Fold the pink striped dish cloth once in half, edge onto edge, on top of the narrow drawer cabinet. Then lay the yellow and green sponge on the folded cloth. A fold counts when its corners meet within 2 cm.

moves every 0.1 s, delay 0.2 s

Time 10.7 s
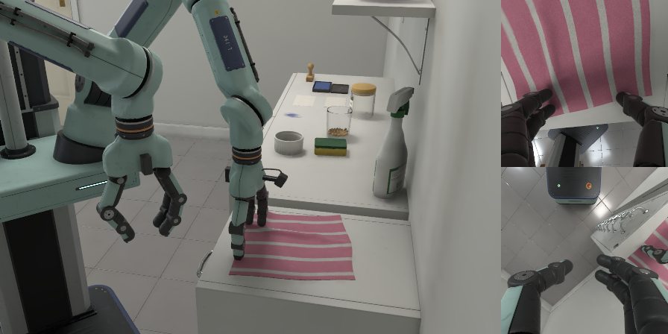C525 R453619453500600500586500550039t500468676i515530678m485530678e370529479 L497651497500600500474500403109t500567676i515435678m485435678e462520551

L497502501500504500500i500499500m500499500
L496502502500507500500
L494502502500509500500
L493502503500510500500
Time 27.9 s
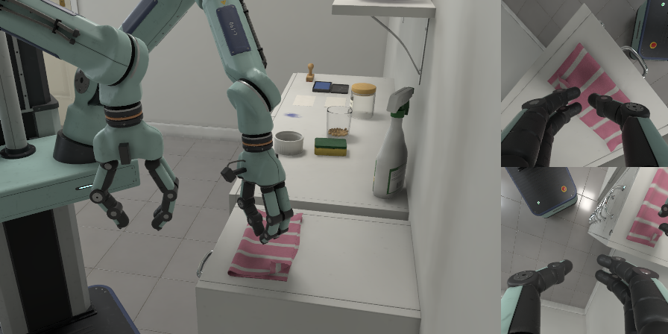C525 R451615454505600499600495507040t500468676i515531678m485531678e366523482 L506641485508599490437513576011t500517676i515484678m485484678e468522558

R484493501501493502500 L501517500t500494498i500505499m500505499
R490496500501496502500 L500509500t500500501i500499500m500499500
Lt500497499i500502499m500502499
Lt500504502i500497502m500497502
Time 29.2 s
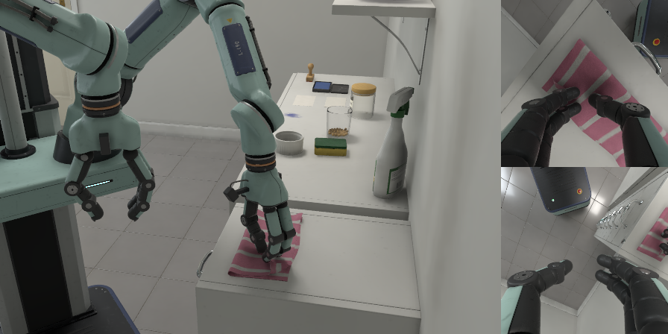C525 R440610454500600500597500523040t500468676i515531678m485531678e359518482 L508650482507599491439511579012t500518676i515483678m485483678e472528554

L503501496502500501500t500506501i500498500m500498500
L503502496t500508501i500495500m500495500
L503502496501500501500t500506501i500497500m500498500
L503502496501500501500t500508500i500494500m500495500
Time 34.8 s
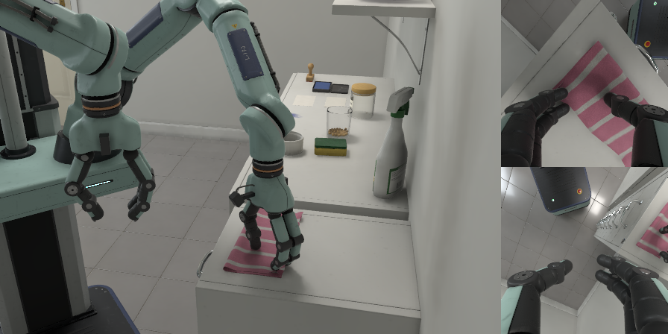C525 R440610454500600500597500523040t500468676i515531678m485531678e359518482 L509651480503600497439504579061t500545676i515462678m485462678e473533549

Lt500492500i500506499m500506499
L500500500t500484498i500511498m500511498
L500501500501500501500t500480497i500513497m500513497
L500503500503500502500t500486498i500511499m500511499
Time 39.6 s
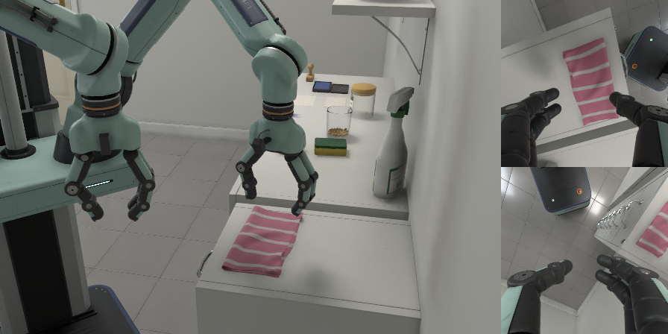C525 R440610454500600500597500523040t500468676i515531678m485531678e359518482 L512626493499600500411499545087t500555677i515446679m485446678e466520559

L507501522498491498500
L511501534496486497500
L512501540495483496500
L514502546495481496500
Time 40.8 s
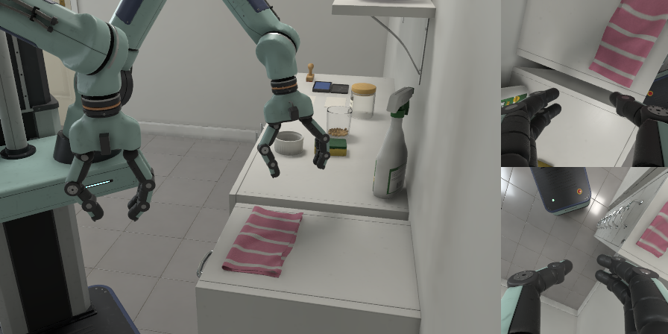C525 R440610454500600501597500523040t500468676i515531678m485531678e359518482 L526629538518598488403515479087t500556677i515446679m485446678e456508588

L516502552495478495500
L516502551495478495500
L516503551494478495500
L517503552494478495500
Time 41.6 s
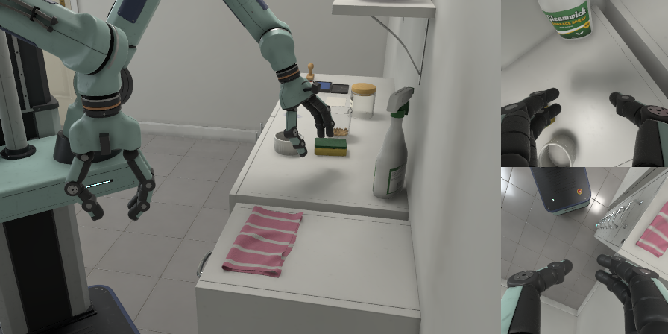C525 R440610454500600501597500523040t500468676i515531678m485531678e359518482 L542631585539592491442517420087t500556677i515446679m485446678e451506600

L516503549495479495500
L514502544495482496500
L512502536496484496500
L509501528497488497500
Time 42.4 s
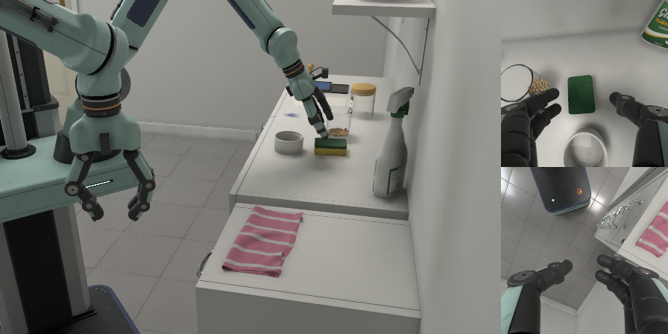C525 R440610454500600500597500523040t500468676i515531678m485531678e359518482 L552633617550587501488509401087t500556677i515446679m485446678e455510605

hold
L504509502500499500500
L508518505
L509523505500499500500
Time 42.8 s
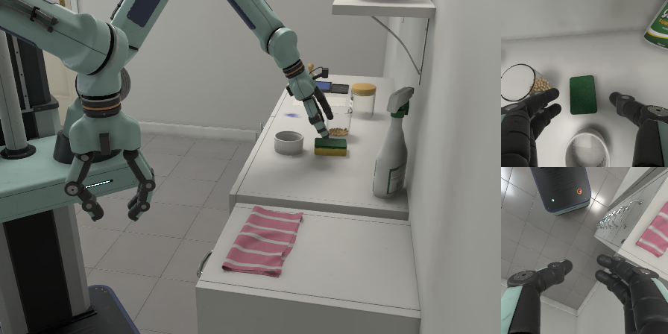C525 R440610454500600500597500523040t500468676i515531678m485531678e359518482 L553633617550587502488509401087t500556677i515446679m485446678e455510605

L507522504
L506521502
L505520501
L505518500
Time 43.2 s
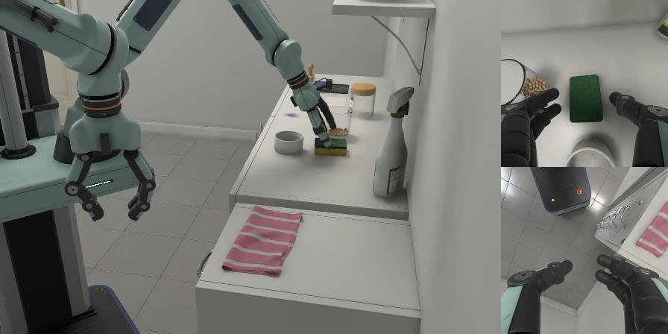C525 R440610454500600500597500523040t500468676i515531678m485531678e359518482 L556643619550587502489509401087t500556677i515446679m485446678e462515607

L504513500
L501507499
hold
hold
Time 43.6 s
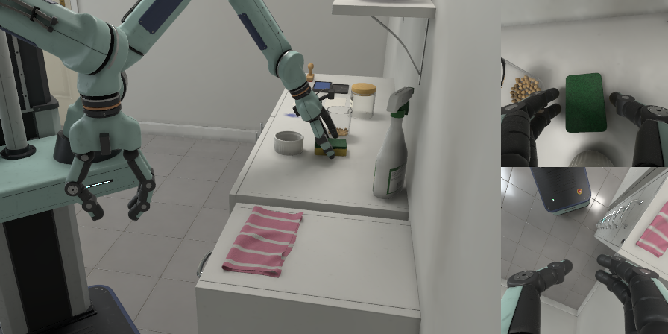C525 R440610454500600500597500523040t500468676i515531678m485531678e359518482 L558650619550587502489509401087t500556677i515446679m485446678e467520610

Lt500498500i500501500m500501500
Lt500495500i500505500m500505500
Lt500491500i500508500m500508500
Lt500489500i500511500m500511500
Lt500489500i500512500m500512500
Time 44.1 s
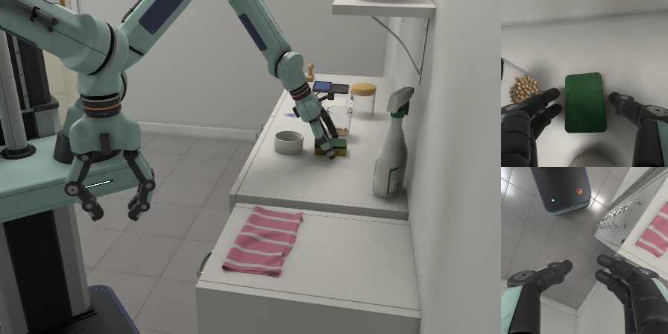C525 R440610454500600500597500523040t500468676i515531678m485531678e359518482 L558650619550587502489509401082t500553677i515448679m485448678e468521610

Lt500489500i500512500m500512500
Lt500499500i500501500m500501500
Lt500494499i500504499m500504499
L500500500t500490498i500507498m500507498
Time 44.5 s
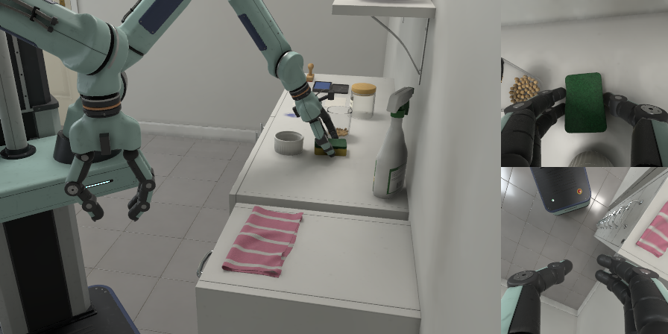C525 R440610454500600500597500523040t500468676i515531678m485531678e359518482 L558650619550587502489509401060t500542677i515459679m485459679e468520610

Lt500487497i500510498m500510498
Lt500490498
Lt500491498i500507499m500508499
Lt500492499i500507499m500507499
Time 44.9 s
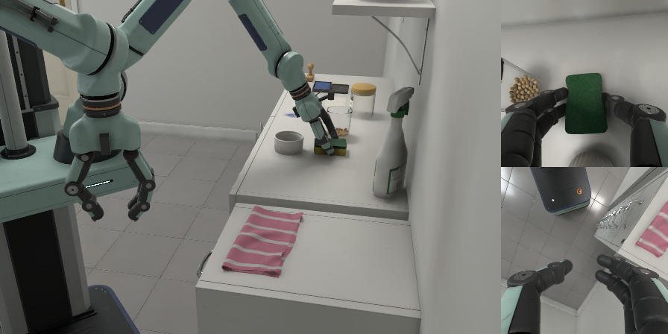C525 R440610454500600500597500523040t500468676i515531678m485531678e359518482 L558650619550587502489509401049t500536676i515464677m485464677e468521610

Lt500492499i500507499m500507499
Lt500492499i500507499m500507499
L499498500m500507499
L497489501
L494479501t500495499i500504500m500505500
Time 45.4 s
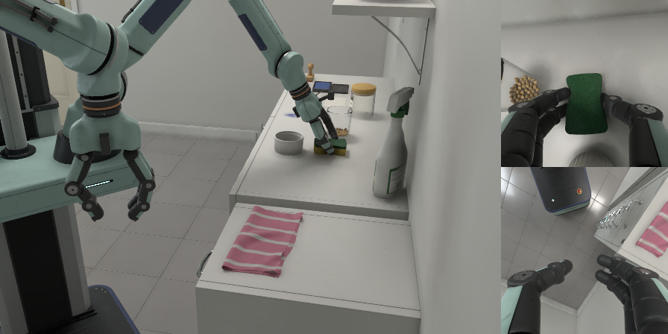C525 R440610454500600500597500523040t500468676i515531678m485531678e359518482 L558650619550587502489509401042t500532676i515468677m485467677e468521610

L490468498t500497500i500503500m500503500
L487464494t500498500i500502500
L488473489t500498500i500502500m500502500
L489485484t500498500
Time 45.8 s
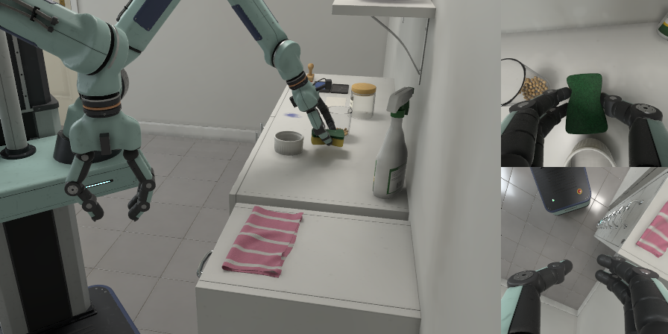C525 R440610454500600500597500523040t500468676i515531678m485531678e359518482 L555640619550586502489509401043t500533676i515468678m485467678e462515608

L491492481500501500500i500501500
L491492481t500498499m500502499
L491492482
L492495482500501500500
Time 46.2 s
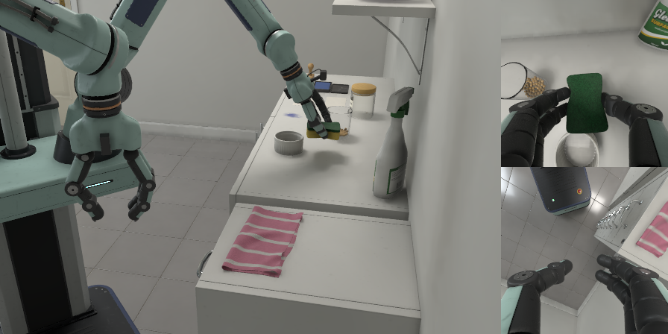C525 R440610454500600500597500523040t500468676i515531678m485531678e359518482 L550633612551586502488509401046t500535677i515467678m485466678e455509603

L493499482t500496499
L494500483t500493499i500505499m500505499e496497494
L494499482500501501500t500491498i500506499m500507499
L493498483
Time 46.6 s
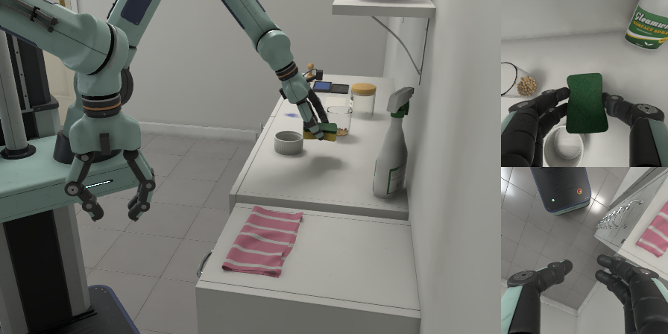C525 R440610454500600500597500523040t500468676i515531678m485531678e359518482 L547631604551586501488509401048t500536677i515466678m485465678e451507600

L493499482m500506499
L493499482500501500500t500496499i500503499m500504499
L493500482m500503500
L493499482t500498500i500502500m500502500
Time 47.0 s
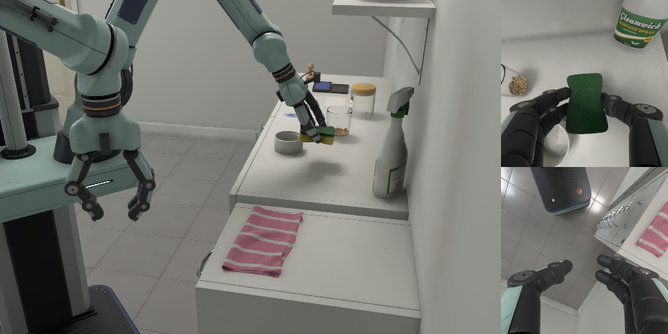C525 R440610454500600500597500523040t500468676i515531678m485531678e359518482 L544631597550587501487509401043t500533676i515468678m485467678e449505597

L493499482i500501500
L492500481501501500500t500498500m500502500
L491500478
L490499474500501500500
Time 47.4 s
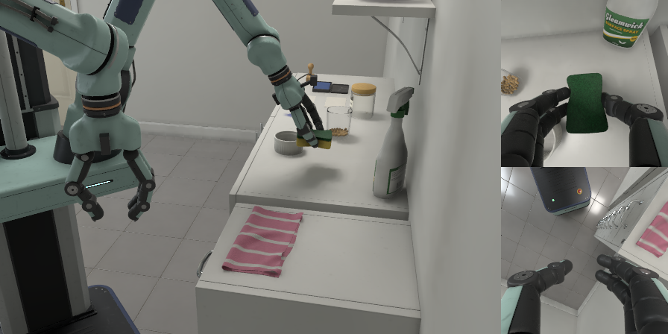C525 R440610454500600500597500523040t500468676i515531678m485531678e359518482 L541631589550587501486509401046t500535677i515467679m485466678e448504592

L489500471500501500500
L487500467500502500500t500497499
L484501458
L481502452500502500500m500502499
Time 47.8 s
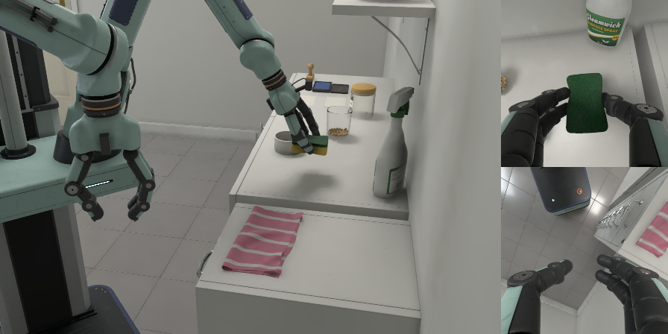C525 R440610454500600500597500523040t500468676i515531678m485531678e359518482 L538631580550586500485509402047t500536677i515466679m485466679e445503583

L480504449500502500500
L480505449500502500500t500495499i500503499m500503499
L481505450500502500500t500494499i500504499m500505499
L480505449500502500500t500493499i500505499m500506499
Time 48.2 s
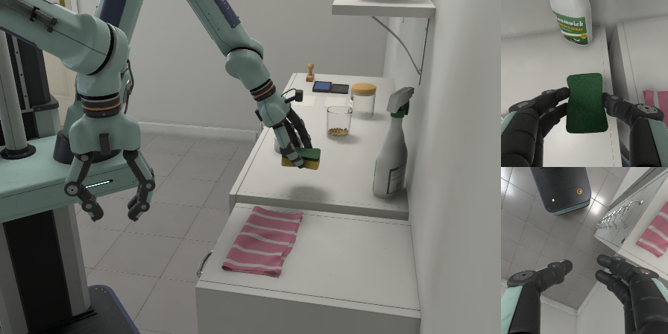C525 R440610454500600500597500523040t500468676i515531678m485531678e359518482 L529632558550586499481509402048t500536677i515466679m485465678e440502567

L480505449499502501500
L480504449499503501500i500504499
L481504450t500496499i500503499m500504499
L481505450500502500500m500503499
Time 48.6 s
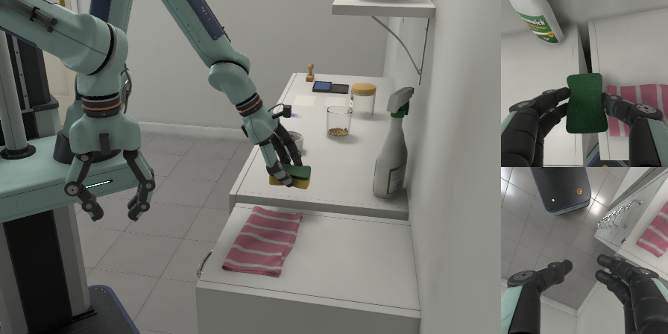C525 R440610454500600500597500523040t500468676i515531678m485531678e359518482 L522634539550587497479509403046t500535677i515467678m485466678e432504551

L480505450500502500500t500497499i500502499e480510471
L481505452500502500500i500502500m500502500e481510475
L483504455500502500500e483510478
L485503461499502500500m500503500
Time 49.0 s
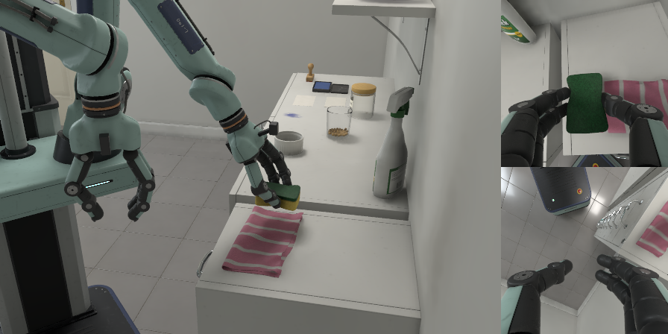C525 R440610454500600500597500523040t500468676i515531678m485531678e359518482 L514636517550587496476509403046t500535677i515467678m485466678e423509537

L487503468499502500500t500495499i500504499m500504499
L491502479
L496501490
hold
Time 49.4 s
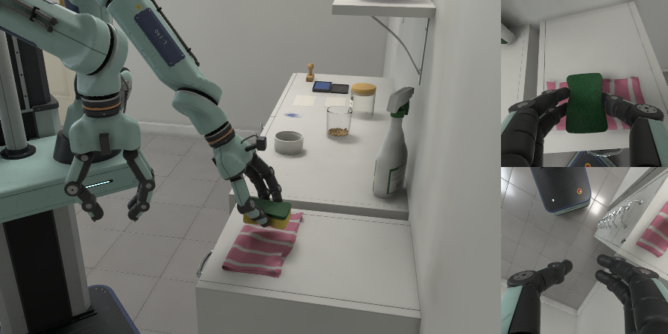C525 R440610454500600500597500523040t500468676i515531678m485531678e359518482 L507638499550586495474509404047t500536677i515466678m485465679e416513529

hold
hold
hold
L500508500
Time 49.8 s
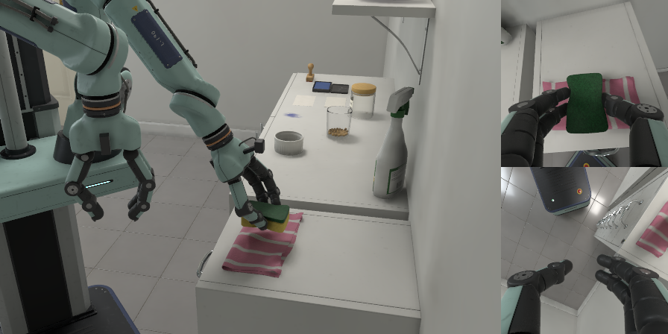C525 R440610454500600500597500523040t500468676i515531678m485531678e359518482 L506638498550586494474509404047t500536677i515467678m485466678e416513527

L500516500
L500521500
L500520500
L500516501
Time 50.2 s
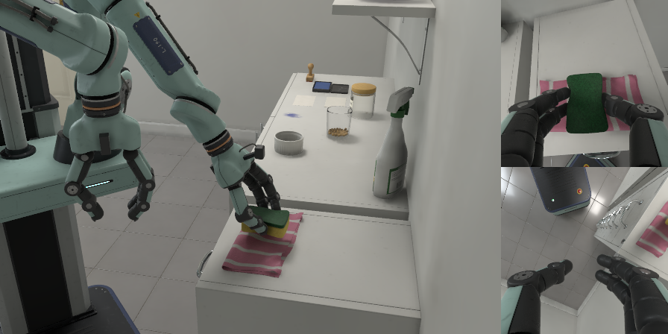C525 R440610454500600500597500523040t500468676i515531678m485531678e359518482 L506641498550586494474509404047t500536677i515467678m485466678e417515525

L500512500
L499507500
hold
hold
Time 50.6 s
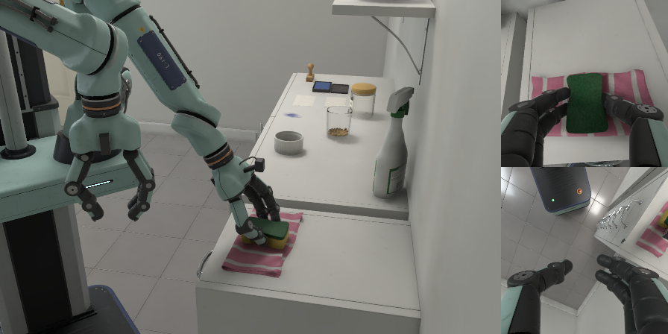C525 R440610454500600500597500523040t500468676i515531678m485531678e359518482 L506649498550586494474509404047t500536677i515467678m485466678e419519521

hold
hold
Lt500501500i500498500m500498500
Lt500511500i500488500m500489500
Lt500517500i500482500m500483500
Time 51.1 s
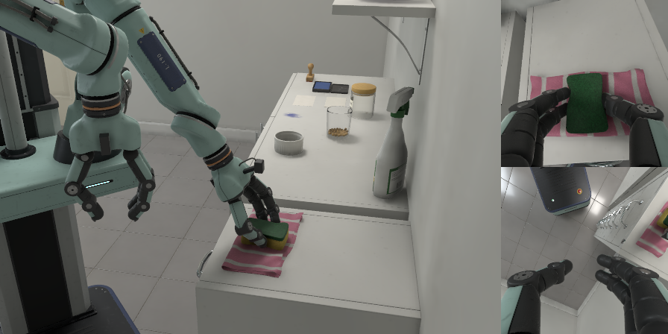C525 R440610454500600500597500523040t500468676i515531678m485531678e359518482 L506649498550586494474509404047t500536677i515467678m485466678e419519521

Lt500516500i500483500m500484500
hold
Lt500504500i500496500m500496500
hold
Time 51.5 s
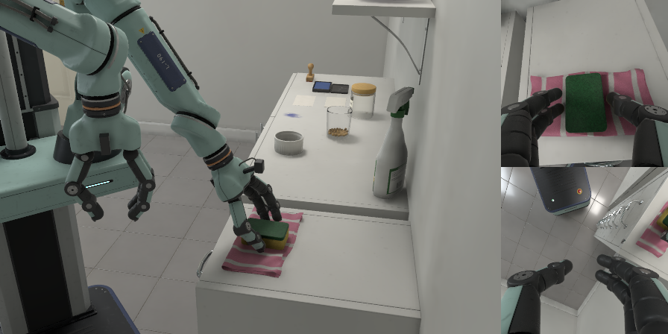C525 R440610454500600500597500523040t500468676i515531678m485531678e359518482 L506649498550586494474509404076t500550677i515452678m485451679e419519521

L500499500
L499491500
L497482500
L494473501
L492467502
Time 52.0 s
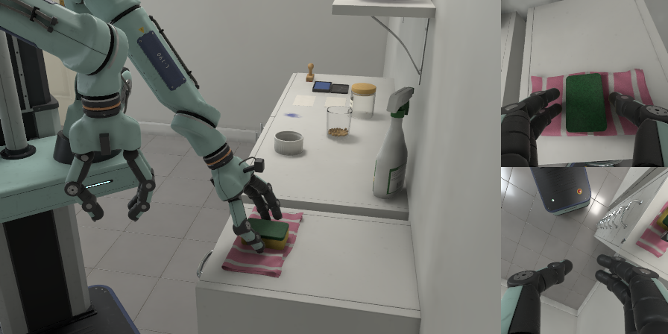C525 R440610454500600501597500523040t500468676i515531678m485531678e359518482 L506647498550587494474509404084t500554677i515447678m485447678e419518522

L487461502
L482458503
L480459503501500500500
L480462503e473484526
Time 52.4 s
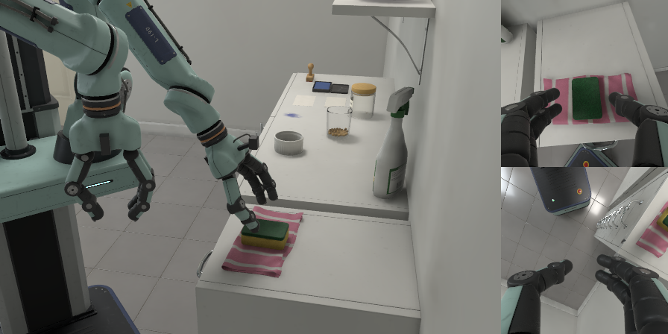C525 R440610454500600501597500523040t500468676i515531678m485531678e359518482 L503634499550587494473508404084t500554677i515447678m485447678e411511530

L483468502
L487474502
L493485501
hold
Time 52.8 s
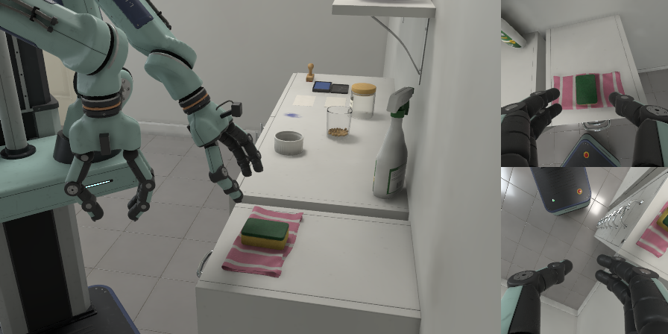C525 R440610454500600501597500523040t500468676i515531678m485531678e359518482 L494618500550587494473508404084t500554677i515447678m485447678e400504542

L500500500
hold
hold
hold
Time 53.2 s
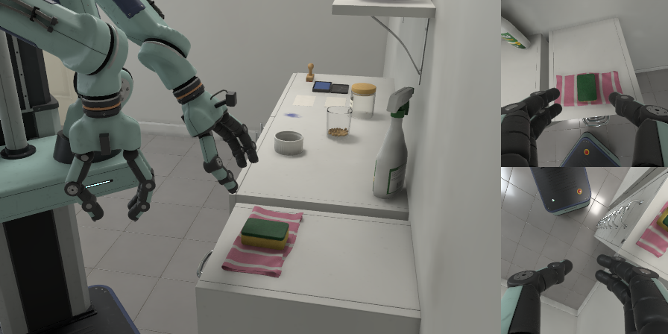C525 R440610454500600501597500523040t500468676i515531678m485531678e359518482 L493614500550587494473509404084t500554677i515447678m485447678e397503544

hold
hold
hold
hold
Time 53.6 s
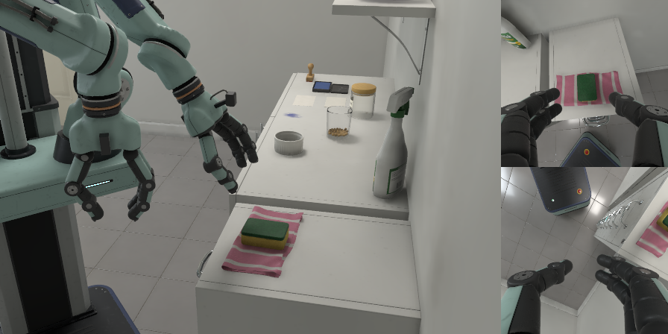C525 R440610454500600500597500523040t500468676i515531678m485531678e359518482 L492614500550587494473509404084t500554677i515447678m485447678e397503544

hold
hold
hold
hold
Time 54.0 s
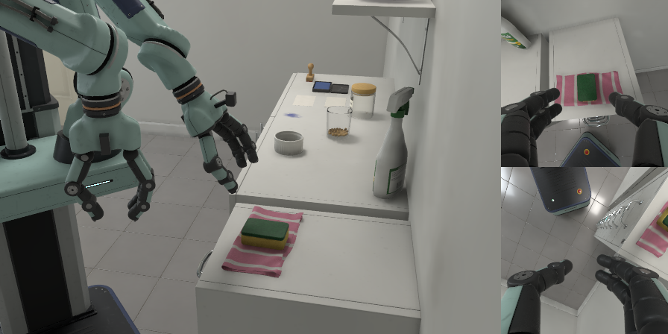C525 R440610454500600500597500523040t500468676i515531678m485531678e359518482 L492614500550587494473509404084t500554677i515447678m485447678e397503544

done
